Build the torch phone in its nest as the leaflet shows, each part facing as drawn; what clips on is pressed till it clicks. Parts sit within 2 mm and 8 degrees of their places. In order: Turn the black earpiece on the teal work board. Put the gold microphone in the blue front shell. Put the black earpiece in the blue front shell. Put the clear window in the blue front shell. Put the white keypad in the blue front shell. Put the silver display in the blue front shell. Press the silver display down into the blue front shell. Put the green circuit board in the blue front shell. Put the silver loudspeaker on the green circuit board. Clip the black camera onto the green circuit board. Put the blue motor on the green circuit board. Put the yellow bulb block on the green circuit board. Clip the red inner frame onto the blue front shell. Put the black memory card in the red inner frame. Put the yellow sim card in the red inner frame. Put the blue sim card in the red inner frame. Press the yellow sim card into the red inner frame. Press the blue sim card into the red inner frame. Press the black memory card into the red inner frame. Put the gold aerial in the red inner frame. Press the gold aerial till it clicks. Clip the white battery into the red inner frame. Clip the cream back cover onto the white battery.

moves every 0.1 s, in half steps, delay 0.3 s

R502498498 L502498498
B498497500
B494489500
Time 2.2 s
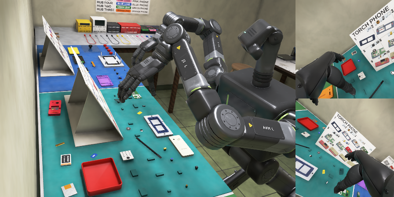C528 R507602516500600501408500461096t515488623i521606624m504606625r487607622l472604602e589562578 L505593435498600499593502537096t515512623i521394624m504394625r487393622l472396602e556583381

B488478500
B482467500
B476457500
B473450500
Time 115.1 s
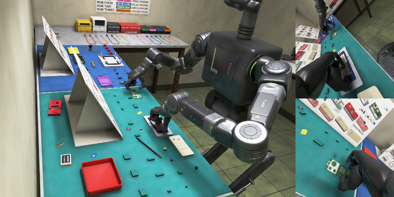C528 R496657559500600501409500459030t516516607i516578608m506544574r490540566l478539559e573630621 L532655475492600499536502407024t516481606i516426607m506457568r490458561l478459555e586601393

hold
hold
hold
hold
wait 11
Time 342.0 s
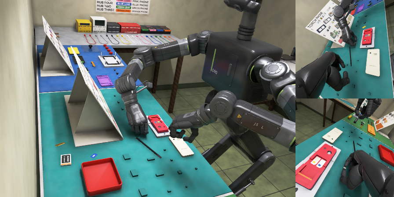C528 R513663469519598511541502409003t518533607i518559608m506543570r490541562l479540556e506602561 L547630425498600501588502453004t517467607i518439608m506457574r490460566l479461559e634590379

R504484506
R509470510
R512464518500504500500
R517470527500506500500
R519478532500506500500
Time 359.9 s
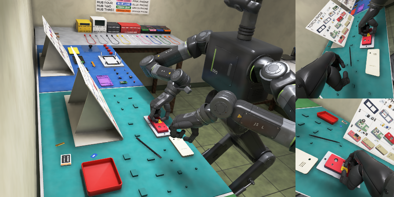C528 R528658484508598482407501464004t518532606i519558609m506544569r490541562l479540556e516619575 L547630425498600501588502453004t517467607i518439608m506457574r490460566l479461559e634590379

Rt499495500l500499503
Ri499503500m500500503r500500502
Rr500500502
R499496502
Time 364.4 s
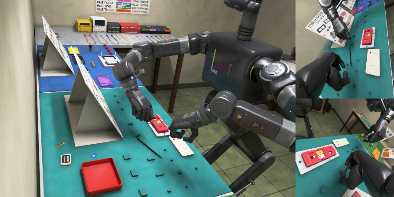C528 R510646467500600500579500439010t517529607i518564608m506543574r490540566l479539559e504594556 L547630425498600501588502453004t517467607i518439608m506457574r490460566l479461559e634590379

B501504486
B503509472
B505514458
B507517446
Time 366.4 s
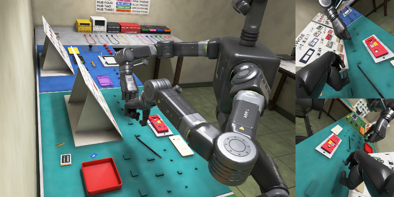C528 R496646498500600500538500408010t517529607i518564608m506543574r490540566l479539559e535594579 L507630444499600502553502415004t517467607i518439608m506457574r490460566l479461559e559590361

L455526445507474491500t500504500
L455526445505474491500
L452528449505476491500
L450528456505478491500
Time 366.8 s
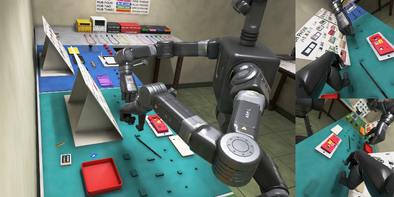C528 R496646498500600500538500408010t517529607i518564608m506543574r490540566l479539559e535594578 L503633438502600504560502420009t517471607i518436608m506457574r490460566l479461559e561589360

L444526466507478493500
L437524477507480495500
L432524484507480495500
L432526484507482493500
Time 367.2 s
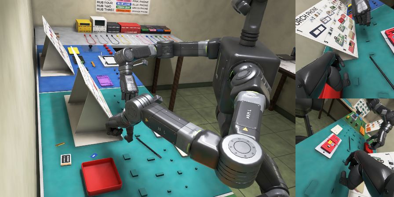C528 R496646498500600500538500408010t517529607i518564608m506543574r490540566l479539559e535594578 L493639429508599509572501431010t517471607i518435608m506457574r490460566l479461559e562590359

L436530485505482495500
L440536489505484495500
L453546493504488498500
L466554498502492500500
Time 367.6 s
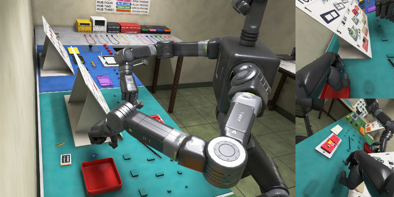C528 R496646498500600500538500408010t517529607i518564608m506543574r490540566l479539559e535594578 L480645426511598516581501441010t517471607i518435608m506457574r490460566l479461559e556595363

L484538502500496500500
hold
hold
hold
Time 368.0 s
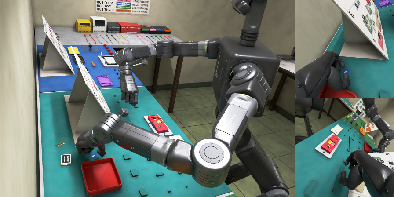C528 R496646498500600500538500408010t517529607i518564608m506543574r490540566l479539559e535594578 L471655425512597520585500448010t517471607i518435608m506457574r490460566l479461559e551601369

hold
hold
L502496502
hold
hold
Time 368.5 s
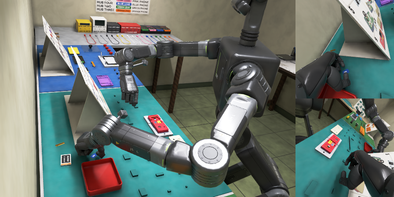C528 R496646498500600500538500408010t517529607i518564608m506543574r490540566l479539559e535594579 L471655425512597520585500448010t517471607i518435608m506457574r490460566l479461559e551602369

L502502502
L502510502
L502512502500498500500
L502508502
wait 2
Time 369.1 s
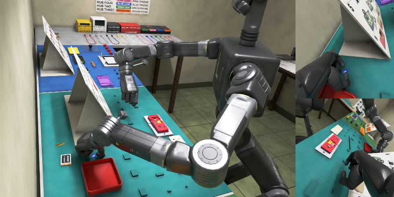C528 R496646498500600500538500408010t517529607i518564608m506543574r490540566l479539559e535594578 L471657425512597520585500448010t517471607i518435608m506457574r490460566l479461559e551603370

hold
L500498502
L500500502
L502502502
L502502502
hold
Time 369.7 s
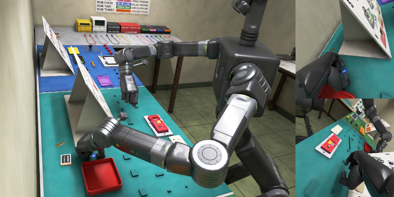C528 R496646498500600500538500408010t517529607i518564608m506543574r490540566l479539559e535594578 L471658425512597520586500449010t517471607i518435608m506457574r490460566l479461559e551603370

L502502502i499499500
hold
hold
L502500500
hold
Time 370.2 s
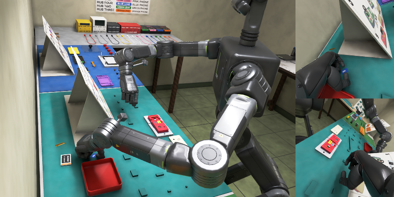C528 R496646498500600500538500408010t517529607i518564608m506543574r490540566l479539559e535594578 L471658425511597520586501449010t517471606i518435607m506457574r490460566l479461559e551604370

hold
Lt500495500i500504500
hold
Li500505500
Li501505500
Lt500498500
Li501505500
Lt500501499i500501499
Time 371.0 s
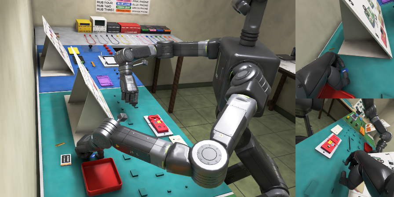C528 R496646498500600500538500408010t517529607i518564608m506543574r490540566l479539559e535594578 L471658425511597520586500449005t518467606i518439607m506457574r490460566l479461559e551604370

Lm500500498r500499498l500500498
Lt500499499i500502499m500500497r500500497
Lt500498500m500500497r500500497l501500497
Lm500500497r500500498
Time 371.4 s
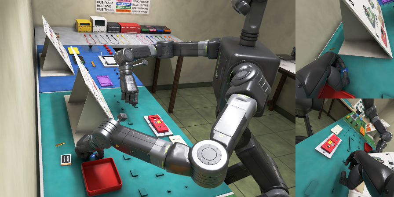C528 R496646498500600500538500408010t517529607i518564608m506543574r490540566l479539559e535594578 L471658425511597520586500449003t518467606i519441608m506457574r490460566l479461559e551604370

L502498502
Lr500499499l500499499
hold
hold
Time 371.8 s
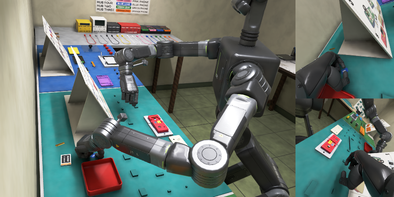C528 R496646498500600500538500408010t517529607i518564608m506543574r490540566l479539559e535594578 L471658425511597520586500449003t518467606i518441608m506456570r490460562l479461556e551604370

L502496502
hold
L502492502
L502490502
L502488502
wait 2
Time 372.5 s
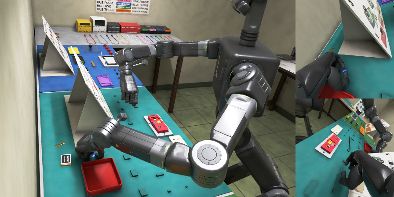C528 R496646498500600500538500408010t517529607i518564608m506543574r490540566l479539559e535594578 L471658425512597520586500449003t518467607i518441608m506457570r490459562l479460556e551604370

hold
L511474505500498500500
L523454507500494500500
L538446512500488502500
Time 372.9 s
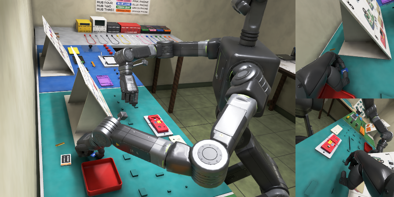C528 R496646498500600500538500408010t517529607i518564608m506543574r490540566l479539559e535594578 L471657425512597520586500449003t518467607i518441608m506457570r490459562l479460556e551603370

L550458516500484500500
L559474521500482500500
L563488525500482500500
L564496527500482500500
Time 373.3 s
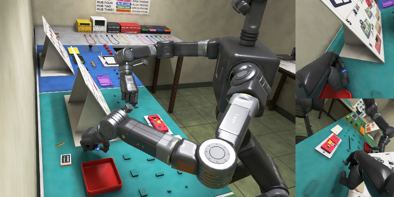C528 R496646498500600500538500408010t517529607i518564608m506543574r490540566l479539559e535594578 L475651426510597520588501452003t518467607i518441608m506457570r490459562l479460556e553600367

L566496528500480500500
L566498526500480498500
L566498528502480498500
L560498533502482500500
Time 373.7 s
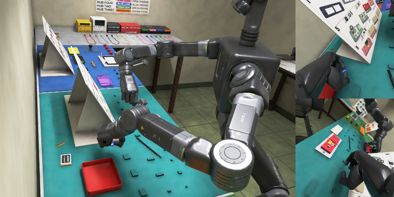C528 R496646498500600500538500408010t517529607i518564608m506543574r490540566l479539559e535594578 L488647432507597521594501465003t518467607i518441608m506457570r490459562l479460556e560596362

L555498540500480500500
L550498546500480498500
L547498553500480498500
L545498555500480500500
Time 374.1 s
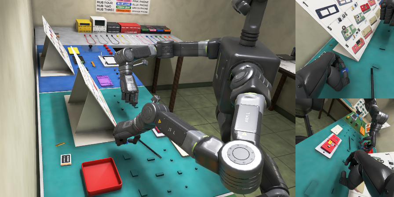C528 R496646498500600500538500408010t517529607i518564608m506543574r490540566l479539559e535594578 L501647438504597523598501479003t518467607i518441608m506457570r490459562l479460556e565594359

L545498555498480500500
L545496555500480500500e466554540
L545496553500480500500
L534498546500482500500
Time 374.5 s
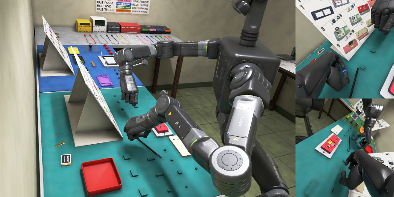C528 R496646498500600500538500408010t517529607i518564608m506543574r490540566l479539559e535594578 L510647448501597523600501493003t518467607i518441608m506457570r490459562l479460556e562601363

L527500543498484498500
L519500540498486498500
L519498538500488500500
L519498538500488500500
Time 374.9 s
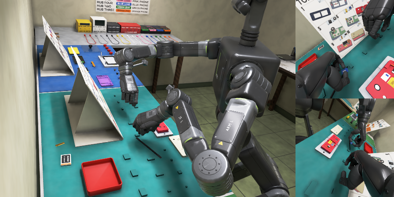C528 R496646498500600500538500408010t517529607i518564608m506543574r490540566l479539559e534594578 L516647458498597523600501505003t518467607i518441608m506457570r490459562l479460556e556612371

L518500536500486500500
L516500536500486500500
L518500536500486500500
L519498538498486500500
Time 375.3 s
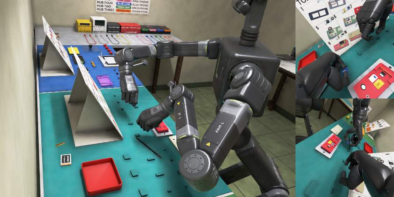C528 R496646498500600500538500408010t517529607i518564608m506543574r490540566l479539559e534594578 L520647466496597523599500516003t518467607i518441608m506457570r490459562l479460556e551621382

L519500538498486500500e471520560
L519500538500488500500e439474545
L518500536500488500500t500499499i500502499e397416534
L516498534500488500500t500499500i500500501m500500505r500501504l500501504e382384542
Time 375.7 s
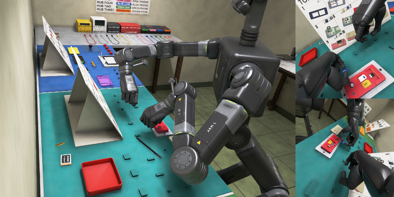C528 R496646498500600500538500408010t517529607i518564608m506543574r490540566l479539559e534594578 L523648473494597522597500524003t518467607i518441608m506457570r490459562l479460556e547629394

L497498492500502500500t500496501i501504501e512504486
Lt500496501e579576472
Lt500496500i501505500
Lt500497500
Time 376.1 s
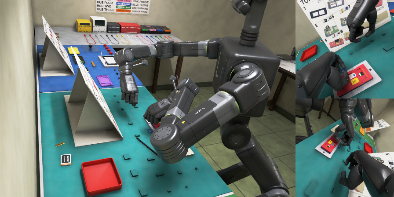C528 R496646498500600500538500408010t517529607i518564608m506543574r490540566l479539559e535594578 L526648481491597522595501533000t518465606i519443608m506457572r490460564l479461558e530617403

L500498500t500496500i500502500
Rt500496500i499504500 L496498496498504500500t500503500i499494500
L484492484494516501500t500508500i498490500
L474484471492528499500
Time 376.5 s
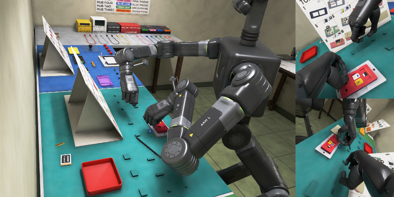C528 R496646498500600500538500408010t517529607i518564608m506543574r490540566l479539559e535594578 L525648478493597522596500530000t518461607i520448608m506457574r490460566l479461560e540626400

L471482461492534499500
L473484457492534501500t500502500
L473484455492534503500i500499499
L475484457492534501500
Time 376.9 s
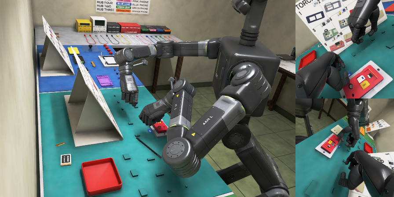C528 R496646498500600500538500408015t517526607i517568608m506543574r490540566l479539559e535594578 L521646473496598519599501517005t518467607i518439608m506457574r490460566l479461560e540622394

L475486457492534501500
R506500497 L477486456492534503500
R518504484502500496500 L484486454492534503500
R529508470505500491500 L494486452494534503500
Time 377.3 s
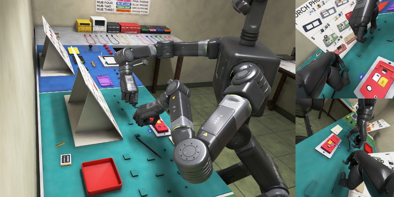C528 R496646498500600500538500408015t517526607i517568608m506543574r490540566l479539559e535594578 L517644465499599514600502496006t518468607i518438608m506457574r490460566l479461560e544611379

R534510464505500491500 L500488452494534503500
R536510462505500491500 L500488450494534503500
R536510464505500491500 L500488452496534500500
R534508466505500491500 L500486450496534502500
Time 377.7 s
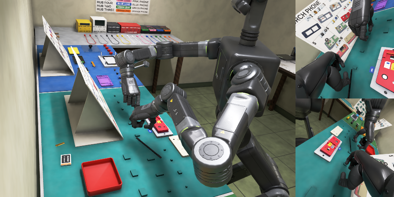C528 R500648495503600502538500408015t517526607i517568608m506543574r490540566l479539559e534594577 L513642453500600509595503469006t518468607i518437607m506457574r490460566l479461560e552600368

R534510466505500491500 L504486447496534502500
R536510464503500492500 L505486443496534502500
R536510466503500490500 L509486437496534502500
R534510466503500492500 L510488430496534502500
